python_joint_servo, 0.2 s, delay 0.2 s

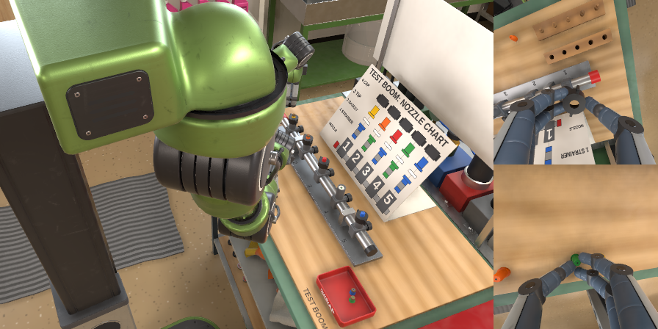R joints -47 22 57 22 -56 135, 431 185 892, -2 -16 -99, -11 -98 16, 0, tips 0 -9 145, 12 13 147, -12 4 145. L joints 12 22 81 -28 -75 -135, 628 394 1044, 0 0 -100, 54 84 0, 22, tips 0 20 145, 12 -19 146, -12 -20 146. Torso joints 816. Base. Camera -74 -560 1904, 35 61 -70, 88 -47 3
right.servo_j([-0.821, 0.387, 0.999, 0.378, -0.970, 2.359])
right.gripper.move(0.000)
right.move_thumb(0.000, -0.009, 0.145)
right.move_index(0.012, 0.013, 0.147)
right.move_middle(-0.012, 0.004, 0.145)
left.servo_j([0.216, 0.388, 1.422, -0.493, -1.302, -2.349])
left.gripper.move(0.022)
left.move_thumb(0.000, 0.020, 0.145)
left.move_index(0.012, -0.019, 0.146)
left.move_middle(-0.012, -0.020, 0.146)
torso.move(0.816)
base.move(0.000, 0.000, 0.000)

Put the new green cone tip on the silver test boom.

right.servo_j([-0.813, 0.353, 1.151, 0.357, -1.074, 2.406])
right.move_thumb(0.000, -0.001, 0.142)
right.move_index(0.012, 0.002, 0.143)
right.move_middle(-0.012, 0.002, 0.145)
left.servo_j([0.216, 0.387, 1.423, -0.494, -1.303, -2.349])
left.gripper.move(0.007)
left.move_thumb(0.000, -0.005, 0.135)
left.move_index(0.012, 0.002, 0.136)
left.move_middle(-0.012, 0.001, 0.137)
